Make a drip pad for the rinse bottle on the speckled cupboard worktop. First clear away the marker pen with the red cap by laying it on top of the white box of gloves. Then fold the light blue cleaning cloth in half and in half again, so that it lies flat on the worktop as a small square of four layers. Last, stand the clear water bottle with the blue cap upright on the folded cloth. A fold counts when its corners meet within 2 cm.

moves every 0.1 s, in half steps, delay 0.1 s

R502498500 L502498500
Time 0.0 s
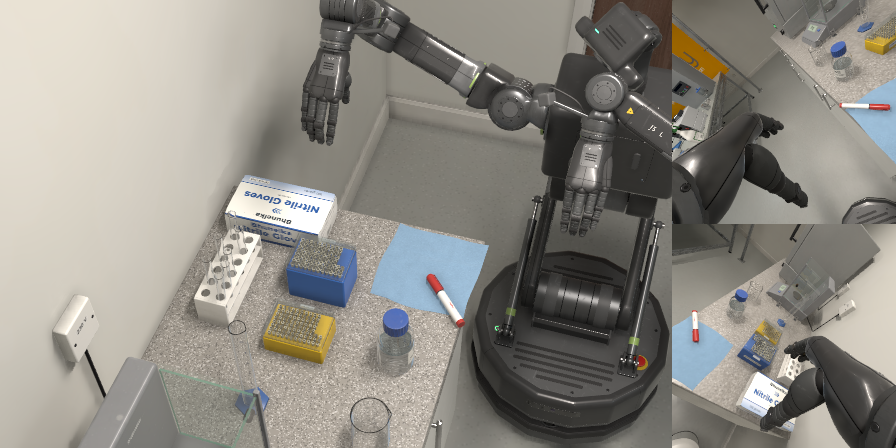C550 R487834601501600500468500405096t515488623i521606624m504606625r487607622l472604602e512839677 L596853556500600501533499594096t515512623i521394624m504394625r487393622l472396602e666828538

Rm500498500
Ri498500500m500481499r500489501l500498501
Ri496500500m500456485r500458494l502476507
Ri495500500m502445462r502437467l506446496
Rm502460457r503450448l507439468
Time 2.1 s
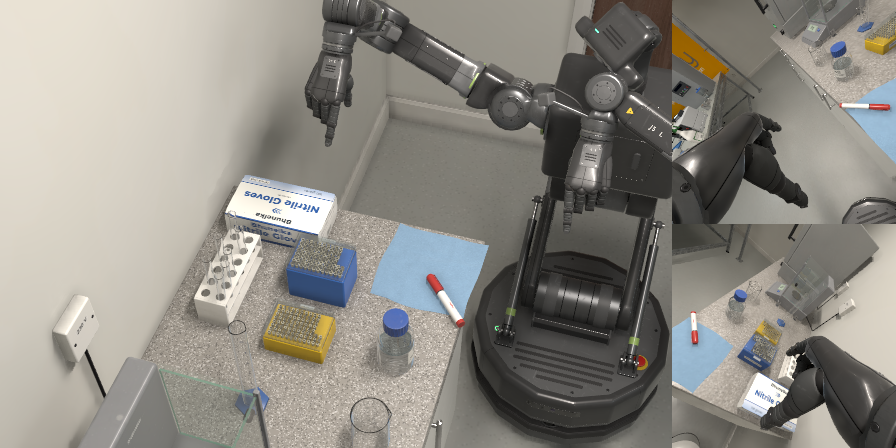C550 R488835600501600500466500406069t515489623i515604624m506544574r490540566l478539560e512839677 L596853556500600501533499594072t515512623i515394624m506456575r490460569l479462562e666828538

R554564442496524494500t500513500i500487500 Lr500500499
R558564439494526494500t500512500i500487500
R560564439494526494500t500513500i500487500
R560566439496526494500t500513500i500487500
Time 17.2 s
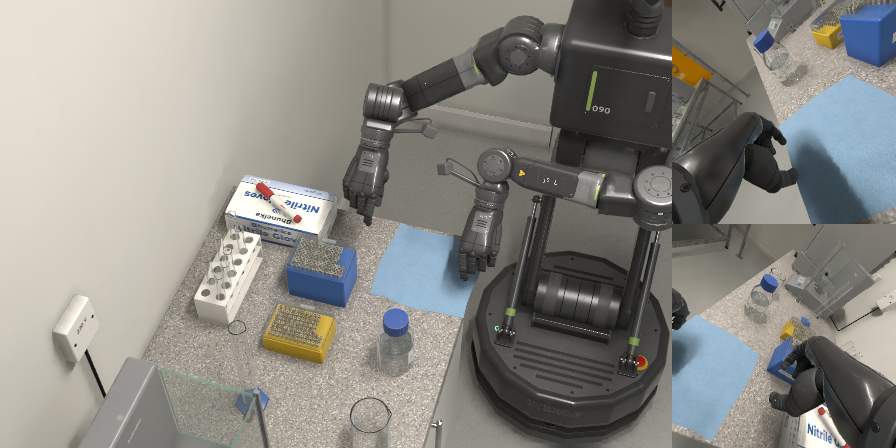C550 R503877579500600497464498407025t515519624i515575625m506544574r490540566l479539560e516881661 L552902561499600499536502593025t515481624i515425625m506457574r490460566l479461560e635849556

L504532502500498500500e499536512
L504526502e499534512
L504522502e499530512
L502510500e499516508
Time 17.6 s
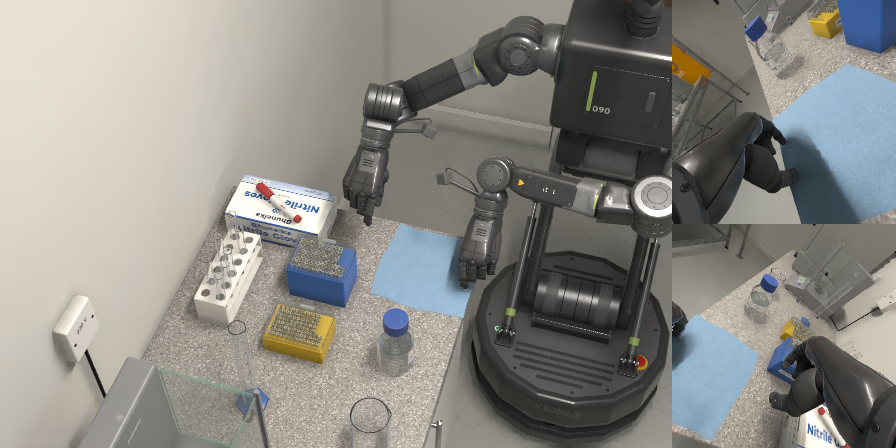C550 R503877579500600497464498407025t515519624i515575625m506544574r490540566l479539560e516881660 L552909561499600499535501594025t514481624i515425625m506457574r490460566l479461560e635857557

Lt501500500
hold
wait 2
L502508500502500498500t502500500
L502508498506500498500
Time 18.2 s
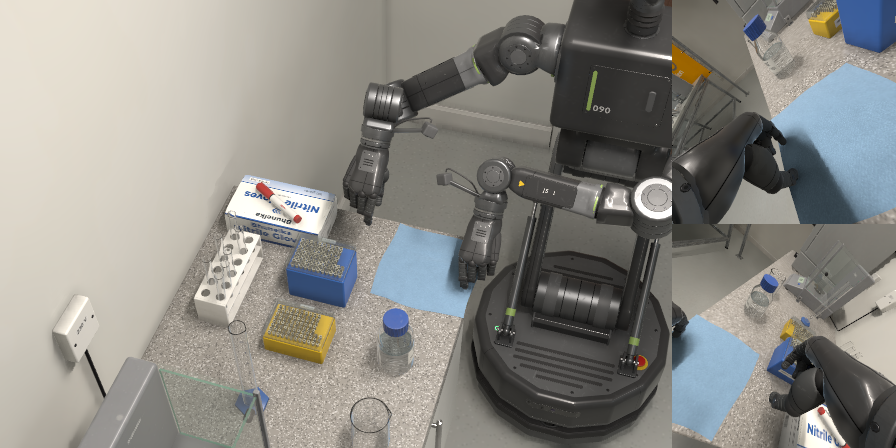C550 R503877579500600497464498407025t515519624i515575625m506544574r490540566l479539560e516881661 L552909561499600499535501594025t514481624i515425625m506457574r490460566l479461560e635859558

hold
L504506500
hold
Lt500501501
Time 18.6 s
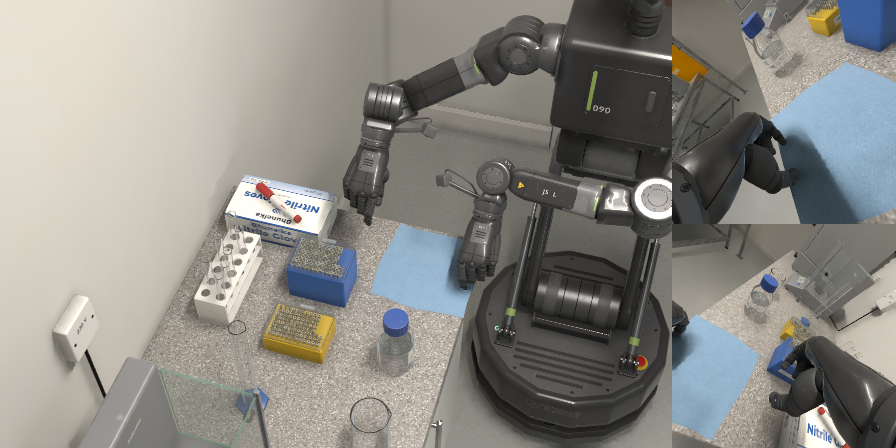C550 R503877579500600497464498407025t515519624i515575625m506544574r490540566l479539560e516881661 L552909561500600501535499594025t516481624i515425625m506457574r490460566l479461560e635859558

Lt500496500i501504500m500500499r500500499
Lt500492499i501508499m500500497r500500497l500500497
Lt500491499i501510499l501500497
Lt500491499i500509499m500500497r500500497
Lt500493499i500507499m500500497r500500497l501499498
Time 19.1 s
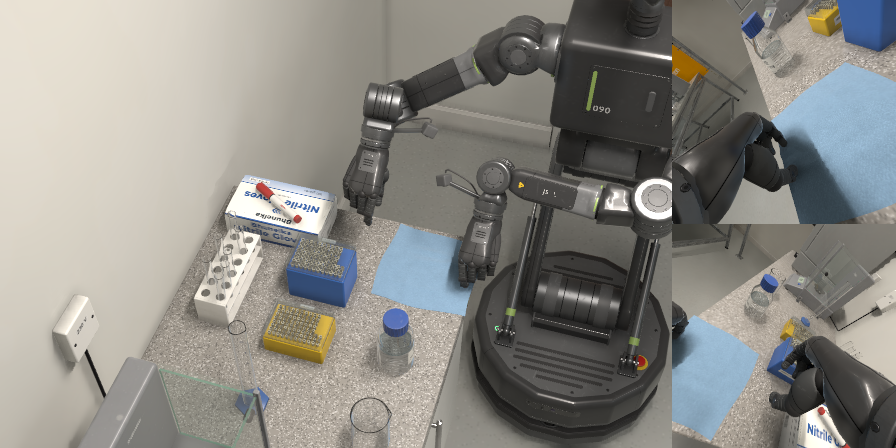C550 R503877579500600497464498407025t515519624i515575625m506544574r490540566l479539560e516881661 L552910561500600501535499594016t515475624i516431624m506457572r490460564l479461557e635859558

Lt500493499i500506499m500500497l500500498
Lt500494499m500500497r500500497l500500498
L502506498t500495499i500504499m500500497r500500497l500500498
Li500504500m500500497l500499498
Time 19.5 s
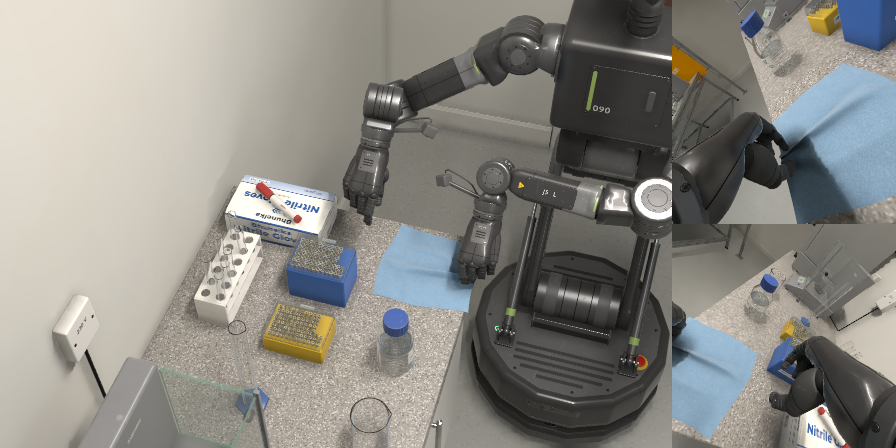C550 R503877579500600497464498407025t515519624i515575625m506544574r490540566l479539560e516881661 L552910561500600502535498593005t515468623i516438623m506457568r491460561l479461555e635859558

Lt500496500m500500497r500499498l500499498
Lm500499498l500499498
L504506500t500497500i500503500m500499498r499499498
Lt500496499m500499499l500499499
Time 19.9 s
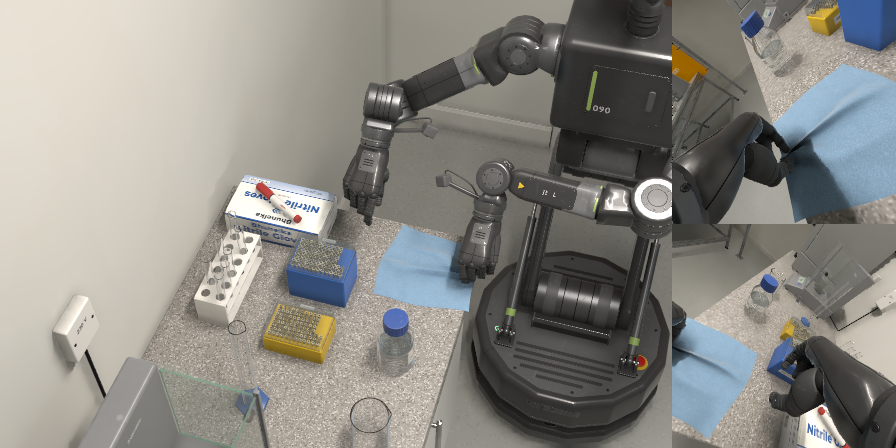C550 R503877579500600497464498407025t515519624i515575625m506544574r490540566l479539560e516881661 L552910561500600502535499594000t515464622i516442623m507456564r491459558l479459552e635859558

Li501504499m500499499r499499499l500499499
Lt500497499r500498499
hold
hold
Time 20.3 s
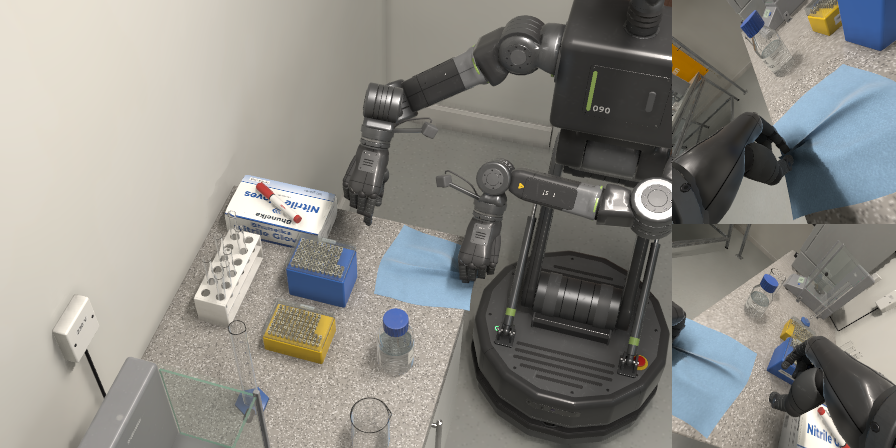C550 R503877579500600497464498407025t515519624i515575625m506544574r490540566l479539560e516881661 L552910561500600501535499594000t515461622i517445623m507455563r490458556l478458551e636859558

hold
Lt500497500i500503500
Lt501493498i501507498
Lt501492497i501508497
Lt501491497i501509497
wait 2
R508514497 L506506500505500512500t501490497i501510497
R514532493502498500500 L508504499510500525500
R519546490 L510502497514500531500i502510496
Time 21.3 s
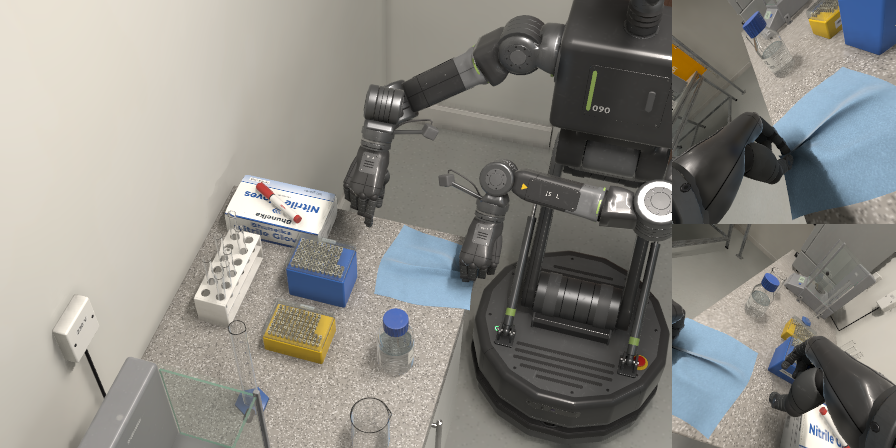C550 R504879579500600498464498407025t515519624i515575625m506544574r490540566l479539560e517882661 L552910561494600503535499594000t515460622i517446623m507455562r490457556l478458551e637860557

R523550490 L508500497515500533500t502489496i502511496
R523554490502500500500 L508498499513500533500
R523554488 L508496499512500531500
R519554490 L506496500508500519500
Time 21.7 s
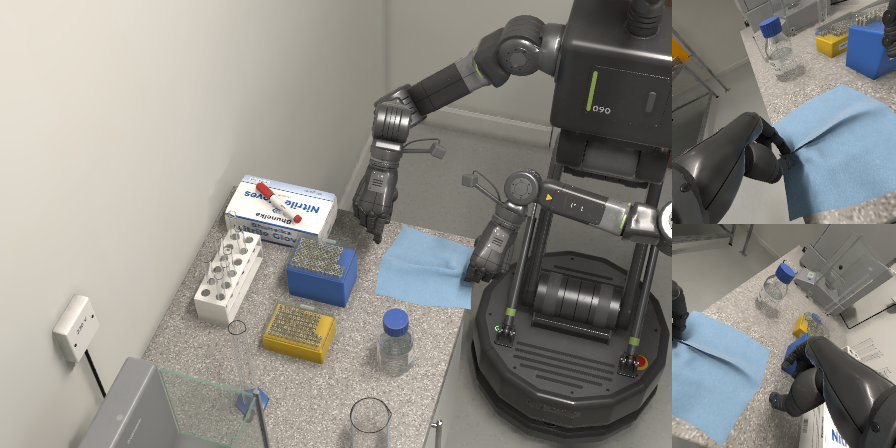C550 R508891576501600499465499406025t515519624i515575625m506544574r490540566l479539560e521887663 L552910561471595512536499593000t515460623i517446624m507455562r490457556l478458551e648867552

R516552495502500500500 Lt501488496
R510544497
R506538498 Li502511496
R504536498
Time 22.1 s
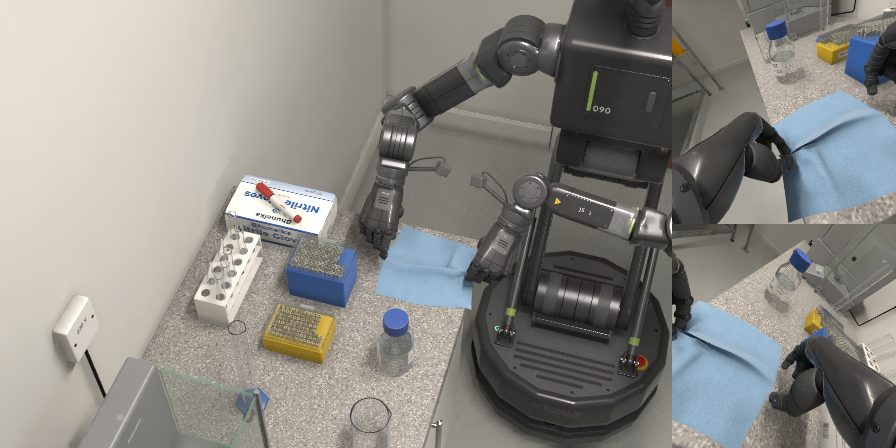C550 R511900575501600500465500406025t515519624i515575625m506544574r490540566l479539560e526892665 L552910561466593514536499593000t515460623i517446624m507455562r490457556l478458551e652869551

R502532498 Lt502487495i502512495
R502524500 Lt501487495
R502518502
R502508502
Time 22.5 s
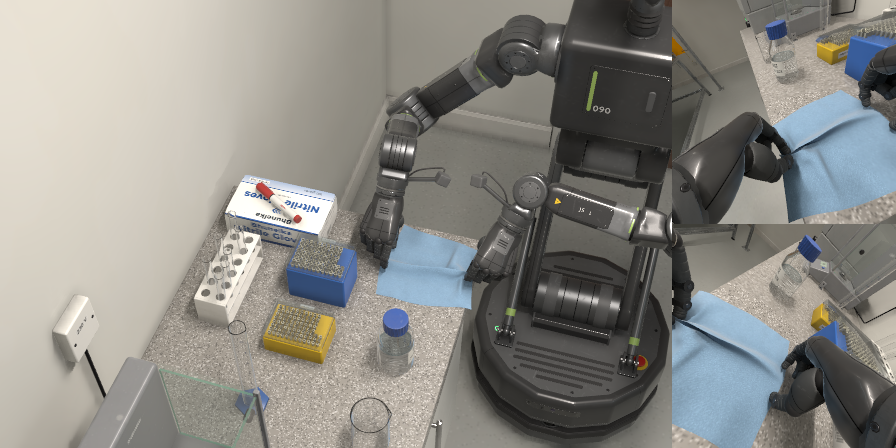C550 R511908575501600500465500406025t515519624i515575625m506544574r490540566l479539560e529894667 L552910561466593514536499593000t515460623i517446624m507455562r490457556l478458551e652869551

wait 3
Rt500499500
hold
L502496500
hold
hold
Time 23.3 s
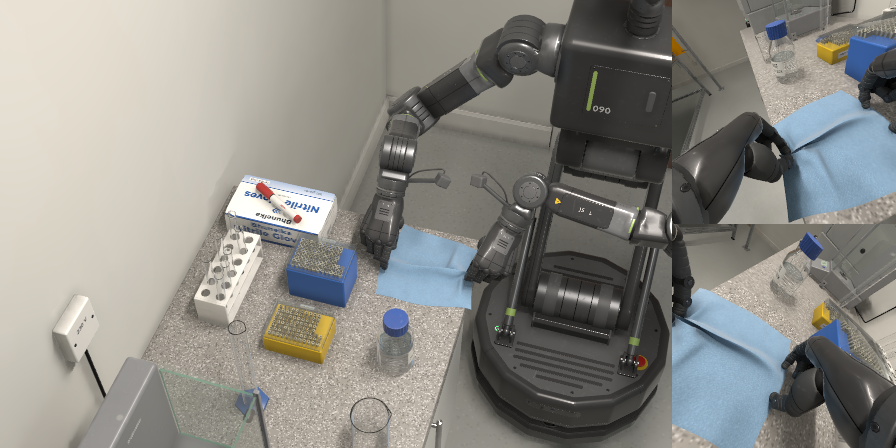C550 R511909575501600500465500406025t515519624i515575625m506544574r490540566l479539560e529895667 L552909561466593514536499593000t515460623i517446624m507455562r490457556l478458551e652869551

hold
R506498500
R508498499
R508500499
R506502500
